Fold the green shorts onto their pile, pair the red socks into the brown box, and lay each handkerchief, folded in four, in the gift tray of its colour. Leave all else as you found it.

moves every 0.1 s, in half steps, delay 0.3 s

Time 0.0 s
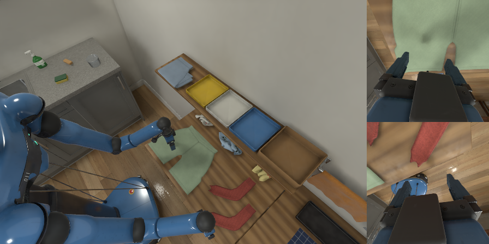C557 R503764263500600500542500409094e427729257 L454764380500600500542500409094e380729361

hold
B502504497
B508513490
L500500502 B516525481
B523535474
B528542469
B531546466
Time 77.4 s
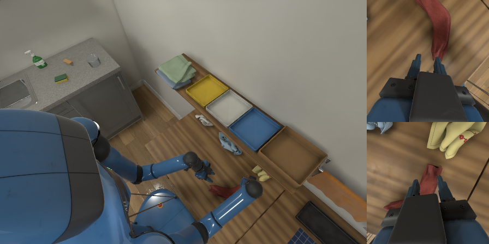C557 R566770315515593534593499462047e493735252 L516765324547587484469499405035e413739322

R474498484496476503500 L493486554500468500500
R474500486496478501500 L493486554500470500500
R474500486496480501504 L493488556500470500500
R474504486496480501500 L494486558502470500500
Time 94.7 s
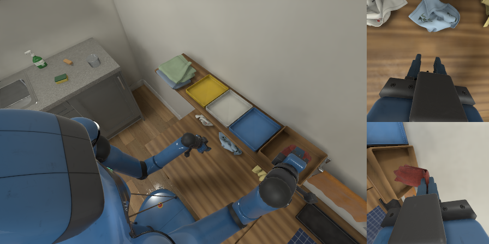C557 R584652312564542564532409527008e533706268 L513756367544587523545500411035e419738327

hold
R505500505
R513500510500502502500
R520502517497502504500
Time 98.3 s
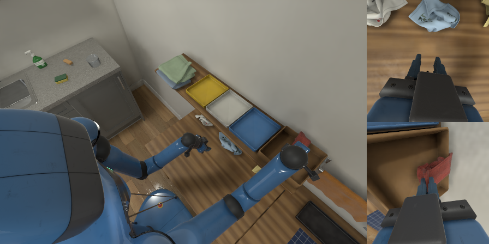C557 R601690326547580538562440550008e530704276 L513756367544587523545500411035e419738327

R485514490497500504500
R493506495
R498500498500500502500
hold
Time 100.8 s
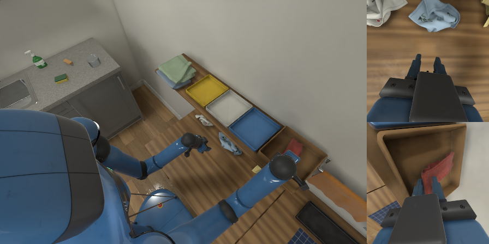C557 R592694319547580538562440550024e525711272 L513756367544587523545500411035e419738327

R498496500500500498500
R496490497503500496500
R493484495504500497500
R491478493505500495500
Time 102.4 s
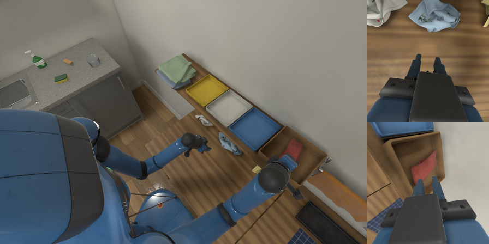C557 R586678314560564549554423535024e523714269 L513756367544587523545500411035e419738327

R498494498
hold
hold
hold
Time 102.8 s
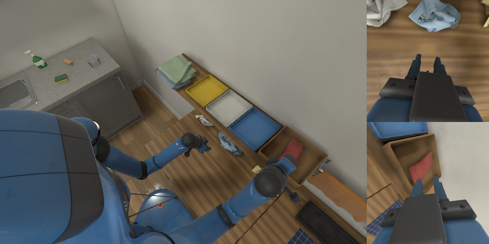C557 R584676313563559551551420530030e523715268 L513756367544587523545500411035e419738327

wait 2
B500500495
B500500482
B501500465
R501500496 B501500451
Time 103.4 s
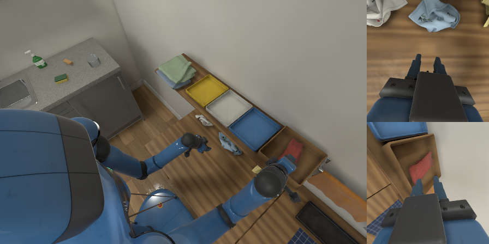C557 R584675313563559551551420530030e523715268 L513756367544587523545500411035e419738327

B501501443
B500501443
B500500449
B501500461
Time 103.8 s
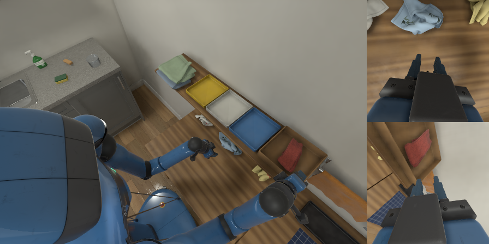C557 R589675293568559543555420524030e523715258 L525756356547587517534500406035e426738327

B501500479
L500500502
hold
hold
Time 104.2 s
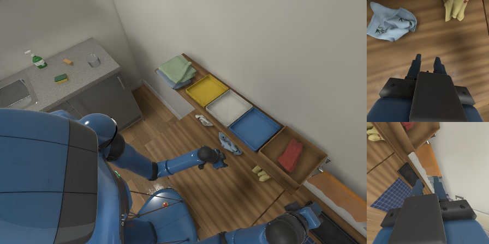C557 R591675269574559533557420516030e521715243 L536756340549587511521500402035e435738326

hold
hold
hold
hold
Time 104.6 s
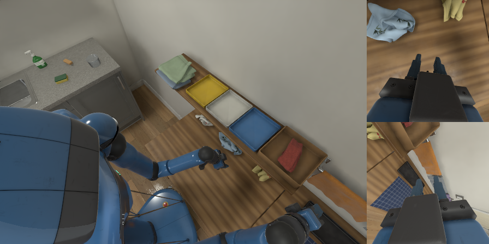C557 R591675269574559533557420516030e520715242 L536756340549587510521500402035e436738325

hold
R494508499504502503500 L506502499
R488522498507504507500 L513504496500502498500
R484538496512506514500 L523506493500506498500
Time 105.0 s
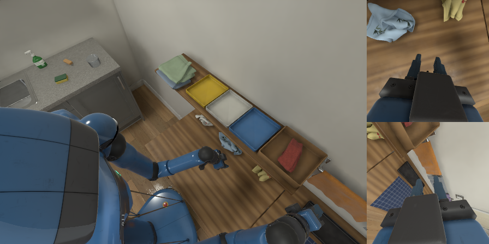C557 R591675269574559533557420516030e520715242 L536756340549587510521500402035e436738325

R480550495516510518500 L533508492501508496500
R476560497519512521500 L539510493501508496500
R476566499521512523503 L539510493501508496496
R478566501521512523500 L539512493501510496500
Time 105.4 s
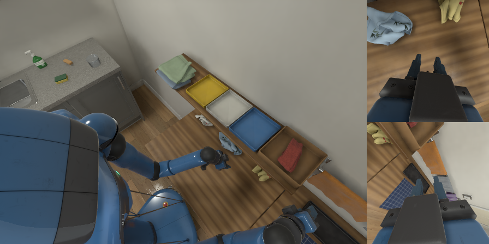C557 R589681268570562535564423508030e518718240 L540757339550586509518500402035e437737326

R479568503521512523500 L541512491501510494500
R483570506521512523500 L539510493501508494506
R487572508521512523500 L537510493499508496500
R489572511519514523500 L537512493499508496500
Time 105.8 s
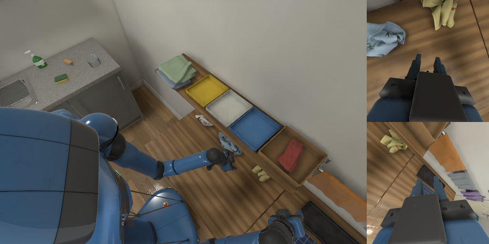C557 R584696269563568539576435490031e509725237 L549760337553585506511500401033e442736326

R488572513517518522500 L539514495501508496500
R492574517516520520500 L537512497501506496500
R495578520514520520500 L537510497500506498500
R497580522513520522500 L537510497500506498500
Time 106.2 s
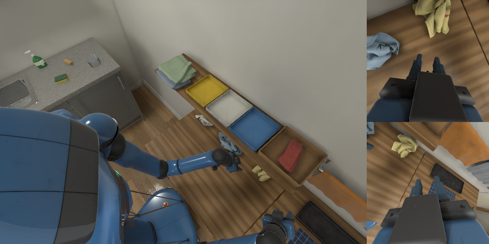C557 R581712270555572543583452472033e500730234 L558762336556583502505500400031e448734326

R501578524513522522500 L537510497500506498500
R503576527513522522500 L536514499500506498500
R505576527513520522507 L536514499501504496494
R508578529512518520500 L536514499500504498500
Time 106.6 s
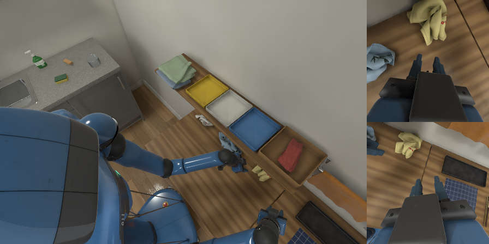C557 R580729275550576543584470455033e491734233 L566765335557582500500500400031e454732327

R512578534510516517500 L536516499498504498500
R517574539506512515500 L538518501498502498504
R525568542502506512500 L536520501500502500500
R529560542503506510500 L534520500
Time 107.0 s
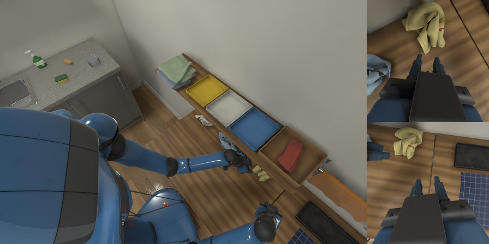C557 R582747282544579543579488440033e488735234 L575768335559581498497500400031e460728328

R529552540503506508500 L530518500
R524538531501504506500 L522514501
R516524520499502504500 L512508500
R507510511500500502500 L504504501500502500500
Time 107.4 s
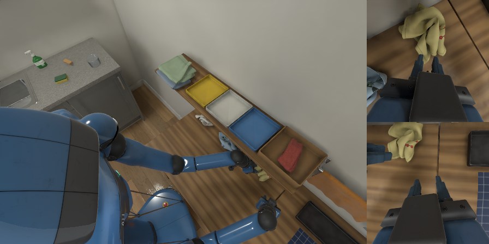C557 R587762291538582542576498435040e492733237 L583773335559581497495500400025e468724329

hold
hold
hold
hold
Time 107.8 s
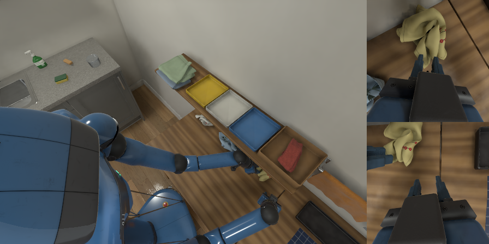C557 R590767295536583542575500434040e496731240 L586775335559581496495499400025e472721329

hold
L500504500
L502516500
L504522501
L504526501
L506526501
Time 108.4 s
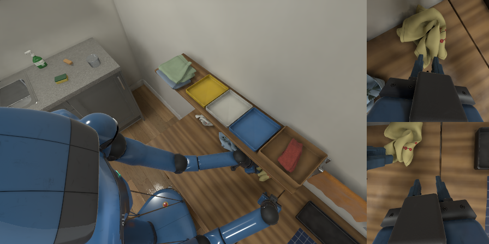C557 R590767295536583542575500434040e496731240 L585776335559581496495500400025e472721329

L506524499
L504518499
L498514500
R500502500
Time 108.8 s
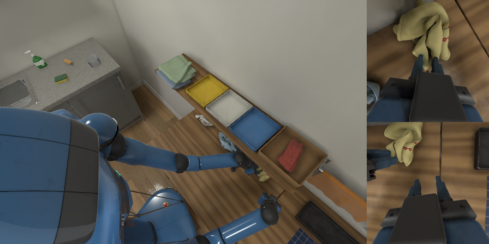C557 R590767295537583542575500434040e496731240 L587781335559581496495500400025e474719329

L496510499
hold
hold
L496508499
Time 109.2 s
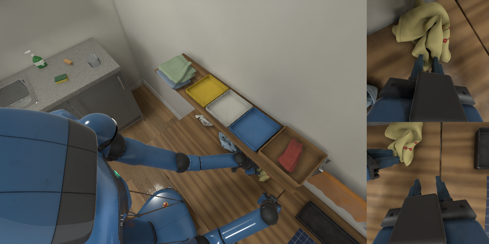C557 R590766295537583542575500434040e496731240 L587782335560580497495500400025e475718329

hold
L496508499500500502495
hold
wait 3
L498506500500500502497
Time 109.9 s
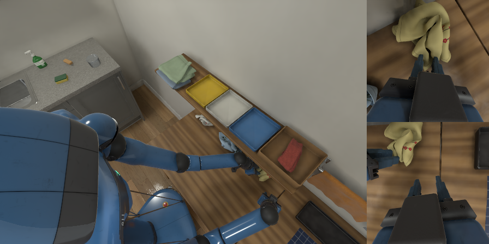C557 R590767295537583542575500434040e496731240 L587782335559580496495500400025e475718329

hold
L498508500
L496508499500500500497
hold
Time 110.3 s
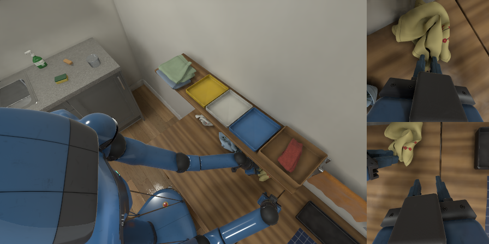C557 R590767295537583542575500434040e496731240 L587782335559581496495499400018e475718329

hold
hold
L498508500500500502495
hold
hold
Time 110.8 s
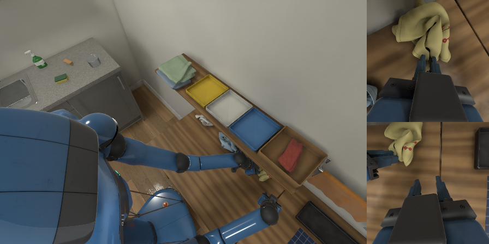C557 R590767295537583542575500434040e496731240 L587782335560580496495500400015e475718329

hold
L496506501500500502497
hold
L498508500
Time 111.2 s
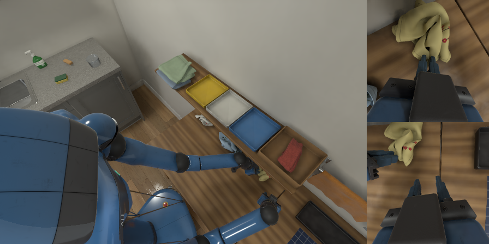C557 R590767295537583542575500434040e496731240 L587782335560580496495499400010e475718329

hold
L498506500502500502495
hold
L498508500
hold
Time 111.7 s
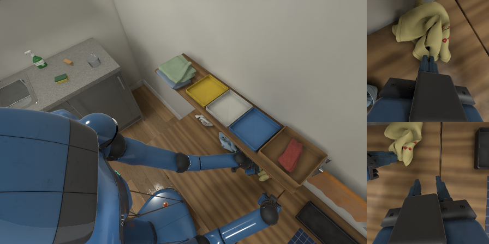C557 R590767295537583542575500434040e496731240 L587782335559580496495499400005e475718329

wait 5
L498506502
hold
hold
L498508500
hold
hold
R501502506 L493504505
R502502514500502500500 L487500508
R503502527500506500500 L482492516
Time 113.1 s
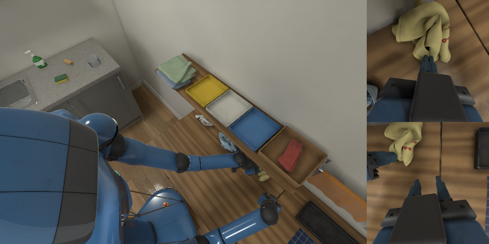C557 R590767295537583542575500434040e496731240 L587782335559581497495500400002e475718329

R499504536500508500495 L477486519
R499506540500506500500 L473488521
R501506540500506500500 L469492522
R501508542500506500505 L469496524
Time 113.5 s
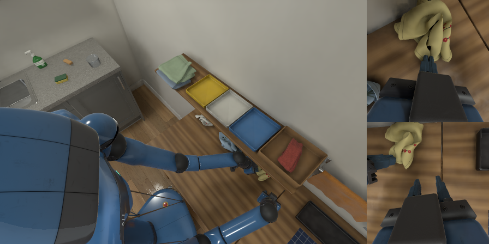C557 R591767298537583541574500433040e496731241 L585781337559581497495500400002e472720330

R501510542500506500500 L471498524
R503510541500506500500 L470498526
R501510542500506502500 L468500526
R499510540498506502500 L471500522
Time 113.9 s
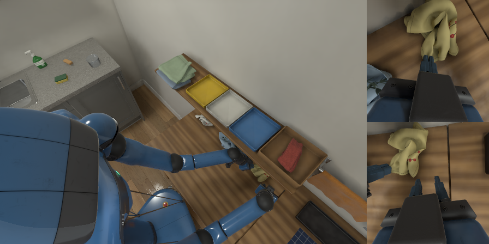C557 R590769307539583539571500429035e498729246 L579780342559581497495500400002e466725331

R500510534498506500497 L473498521
R501510526500504500507 L480498516
R502506516 L487500510
R499502508
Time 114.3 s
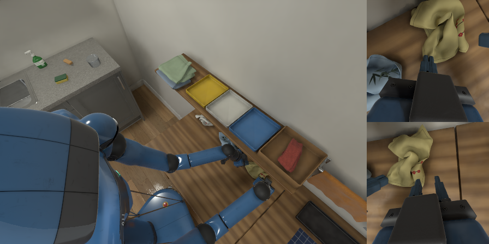C557 R591771316540584537567500426035e500726251 L572779347559581497495500400002e459728332

L498500502
hold
hold
hold
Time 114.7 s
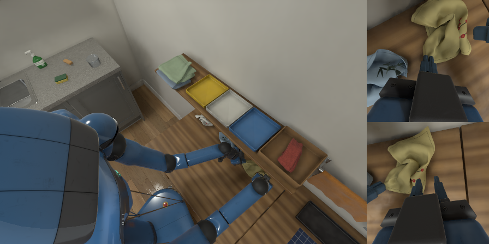C557 R591773320541584536566500425032e501725253 L569779350559581497495500400002e457730333

hold
R498500500
R492500501
R485500504500498500500
R481500506500496500500
R479504505500494500500
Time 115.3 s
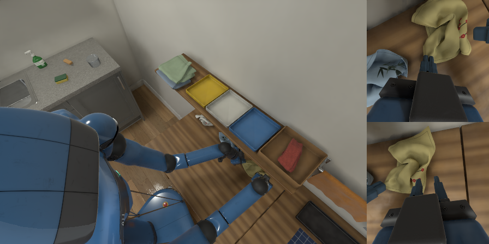C557 R591773320541584536566500425032e501725253 L569779350559581497495500400002e457730333

R477506507500492500500
R479508507500492500500
R479512507500492500494
R483516506500494500500
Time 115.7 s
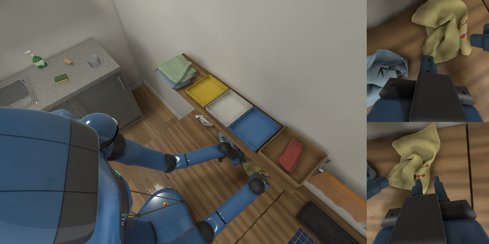C557 R586774322540584538569500427032e499727253 L569779350559581497495500400002e457730333

R487518504500496500500
R492520503500496500504
R496520501
R500516502
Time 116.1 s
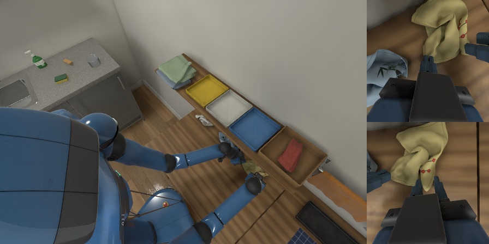C557 R582777323538584539572500431028e496728252 L569779350559581497495500400002e457730333

R500510502
hold
hold
hold
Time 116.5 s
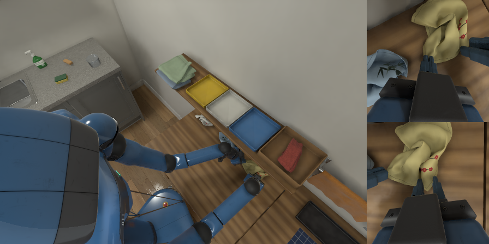C557 R582781324537584540573500432026e496728252 L569779350559581497495500400002e457730333

R500500498
hold
R500500498
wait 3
R500504500
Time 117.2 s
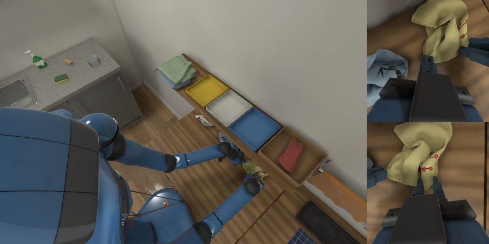C557 R582781323537584540573500432026e496728252 L569779350559581497495500400002e457730333

R500508500
R500508500
R498508500
R498508498
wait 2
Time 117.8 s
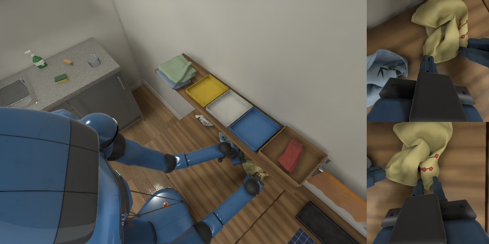C557 R582782324537584540573500432026e496728252 L569779350559581497495500400002e457730333

R498508500498500502495
hold
R498506498500500500495
hold
hold
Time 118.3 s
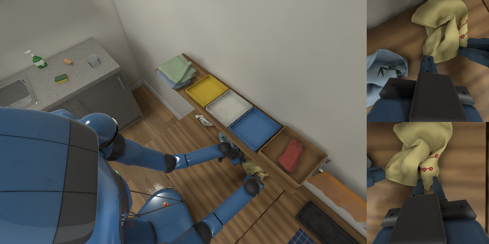C557 R582782324537584540573500432026e496728252 L569779350559581497495500400002e457730333

R500508500498500502497
hold
R498506498
R498506498498500500497
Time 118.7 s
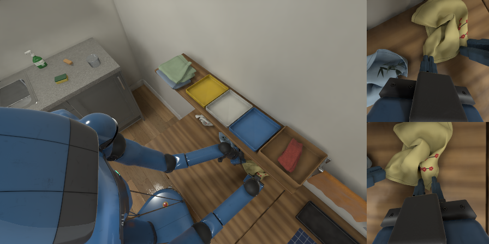C557 R582782323537583541573500432021e496728252 L569779350559581497495500400002e457730333

hold
R500508498500500500495
hold
R498506498498500500497
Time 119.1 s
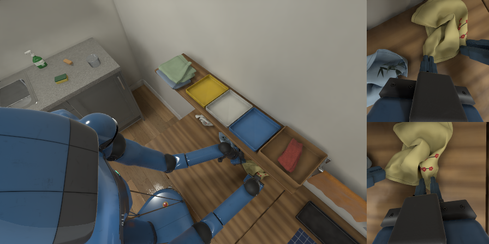C557 R582782323537584540573500432016e496728252 L569779350559581497495500400002e457730333

hold
R500508500500500502497
hold
R498508498
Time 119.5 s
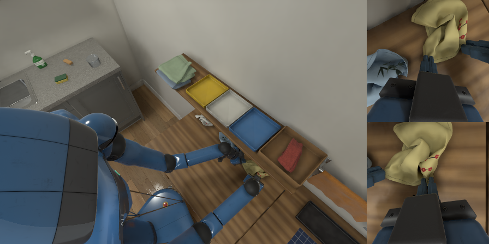C557 R582782323538583540573500432007e496728252 L569779350559581497495500400002e457730333

hold
R498506498
hold
R498508498
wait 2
